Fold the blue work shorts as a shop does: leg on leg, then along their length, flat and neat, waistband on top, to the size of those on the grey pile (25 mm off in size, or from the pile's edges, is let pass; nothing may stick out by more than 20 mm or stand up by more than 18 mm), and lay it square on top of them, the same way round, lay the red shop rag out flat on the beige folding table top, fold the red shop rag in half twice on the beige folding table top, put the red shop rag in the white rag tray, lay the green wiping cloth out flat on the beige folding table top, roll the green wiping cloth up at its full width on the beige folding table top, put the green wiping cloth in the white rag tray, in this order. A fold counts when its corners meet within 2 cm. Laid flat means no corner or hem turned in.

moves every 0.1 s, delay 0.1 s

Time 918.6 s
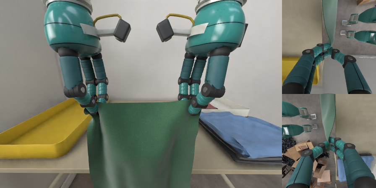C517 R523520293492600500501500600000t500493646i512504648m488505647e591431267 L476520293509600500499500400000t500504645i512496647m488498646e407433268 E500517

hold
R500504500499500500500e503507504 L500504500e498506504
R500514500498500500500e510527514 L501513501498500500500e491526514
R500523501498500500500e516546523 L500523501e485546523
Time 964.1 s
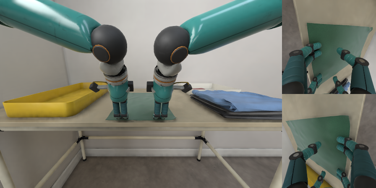C514 R519540340500581559499559419040t500471645i512528647m488529647e588466300 L487539340500581558500442581040t500529645i512472647m488472647e417465301 E500514

L500500500
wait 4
L500499499
hold
L500500500
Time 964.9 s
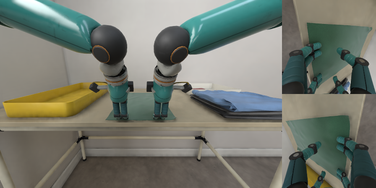C514 R518540340500581559499559419040t500471645i512528647m488528647e588466300 L487539339500581559500441581040t500529645i512472647m488472647e417465301 E500514

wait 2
L501501500
R500501499 L501502500
L500502501
L500502501
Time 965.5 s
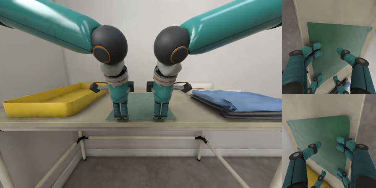C514 R518540340500581559499559419040t500471645i512528647m488528647e588466300 L487540339500581559500441581040t500529645i512472647m488472647e417465301 E500514

R500501500
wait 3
Lm500499500
hold
hold
R500500499 L500501499m500498501
R501500497 L499501497i500498501
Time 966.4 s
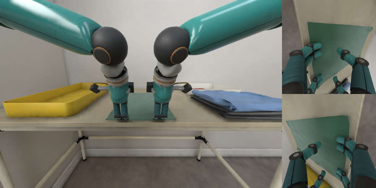C514 R518540340500581559499559419040t500471645i512528647m488528647e588466300 L487540340500581559500441581040t500529645i512473646m488473646e417466301 E500514

R501501496i500501499m500501499 L499501495
R500501494 L500502494
R500501493i500501500m500501500 L500502494
R500501493 L500502493m500497501
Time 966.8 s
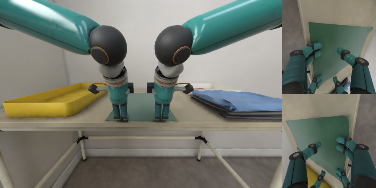C514 R519540338500581559499559419040t500471645i512527646m488527646e588466300 L487540338500581559500441581039t500529645i512473647m488473647e417466301 E500514

R500501493 L500502493i500497501
R500501493 L500502493i500496501
R500500494 L500502493m500496500
R499500494i500502501m500502501 L499501493
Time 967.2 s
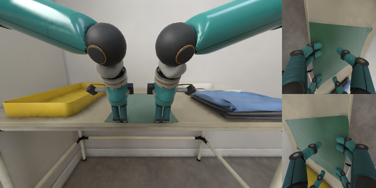C514 R519540335500581559499559419039t500471645i512527646m488527646e588466300 L487540335500581559500441581039t500529645i512474647m488473647e417466301 E500514

R499500495 L500502494i500495500m500495500
R500501497m500502501 L500502496
Lm500496501
Ri500502500 Li500495501
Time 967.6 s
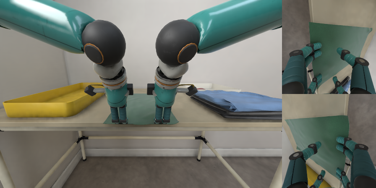C514 R518540333500581559499559419039t500471645i512527647m488527647e588466300 L487540333500581559500441581040t500529645i512473646m488472646e417466301 E500514

Rm500503500
Ri500503500 Lm500496501
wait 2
R500498500i500503501m500504501 L500500499
R500495499 L500498499
R500495498 L500497498i500496501m500496501
R500496496i500499500m500499500 L500497496
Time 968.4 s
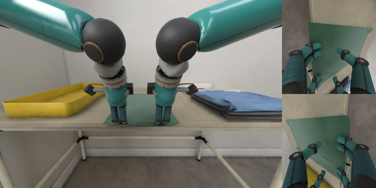C514 R518539332500581559499559419042t500471645i512529647m488530647e588466300 L487540333500581559500441581042t500529645i512471647m488471647e417466301 E500514

R500498493m500498499 L500497493i500500501m500501500
R500499490 L500498490i500503499m500503499
R500501489 L500500490
R500502490m500499500 L500502490i500503499
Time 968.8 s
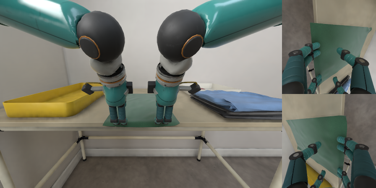C514 R519538329500581559499559419041t500471645i512529647m488529646e588465300 L487539330500581559500441581043t500529645i512469648m488470647e417465301 E500514

R500505492e498500501 L500505491
R500507493 L501508492m500501500
R500508496 L500509495
R500509498 L500510498
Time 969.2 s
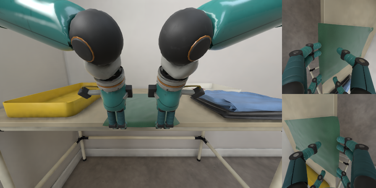C514 R519540326500581559499559419041t500471645i512529647m488528646e587466300 L487541326500581559500441581041t500529645i512472647m488471646e418467301 E500514

R500510500 L500510501
R501511502 L500510503
R501509505 L500508505
R500505507 L500505507
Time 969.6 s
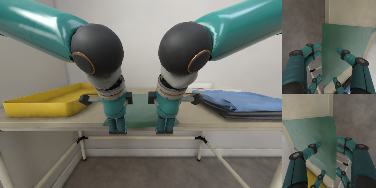C514 R519544325500581559499559419040t500471645i512529647m488528646e587469301 L487545326500581559500441581040t500529645i512472647m488472646e418470301 E500514

R500501507 L500501508
R500498506 L500497506
R500493504 L500492503
R500490502 L500490501
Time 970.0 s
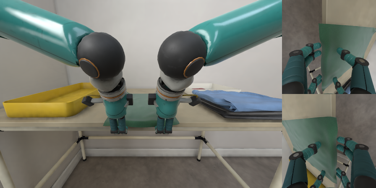C514 R519545328500581559499559419040t500471645i512529647m488528646e587470300 L487546329500581559500441581040t500529645i512472647m488472646e418470301 E500514

R499490501 L500490501
R499490501 L500490501
R500491503 L500491503
R500492504 L500493504
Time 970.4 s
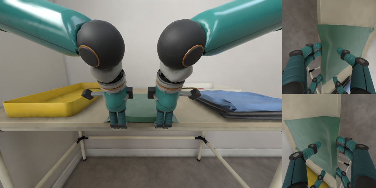C514 R519541329500581559499559419040t500471645i512529647m488528646e587467300 L487541329500581559500441581040t500529645i512472647m488472646e417467301 E500514

R500494504 L500495504
R500496503 L500496503
R500498502 L500498502
hold
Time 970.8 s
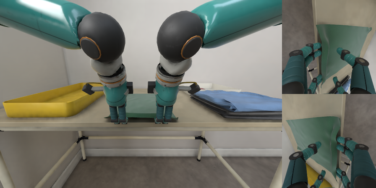C514 R519538331500581559499559419040t500471645i512529647m488528646e588465300 L487539331500581559500441581040t500529645i512472647m488472646e417465301 E500514

hold
hold
hold
R500500498 L500500498
R500500496 L500500496
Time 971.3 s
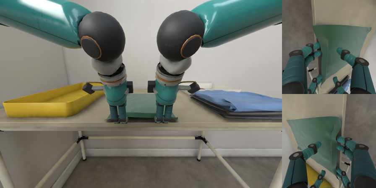C514 R519538331500581559499559419040t500471645i512529647m488528646e588465300 L487538331500581559500441581040t500529645i512472647m488472646e417465301 E500514

R500500495 L500500495
R499499493 L500500493e502496500
R499499491 L500499491
R500499491 L500498491
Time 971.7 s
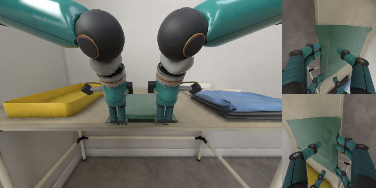C514 R518538329500581559499559419040t500471645i512529647m488528646e588465300 L487539329500581559500441581040t500529645i512472647m488472646e417465301 E500514

R501499493 L499498493
R501496496 L499496496
R503494499 L497494499
R506493500 L495493500
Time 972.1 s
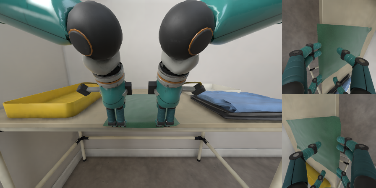C514 R519538325500581559499559419040t500471645i512529647m488528646e588465300 L487538326500581559500441581040t500529645i512472647m488472646e417464300 E500514

R507494501 L494495501
R507497502 L493498502
R507499505 L492499505
R507500506 L493499507
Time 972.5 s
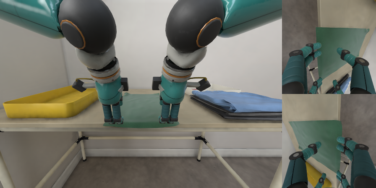C514 R521535326500581559499559419040t500471645i512529647m488528646e591463298 L484536326500581559500441581040t500529645i512472647m488472646e414463299 E500514

R507500508 L493500508
R506500509 L494500508
R503500508 L497500508
R501500507 L499501508
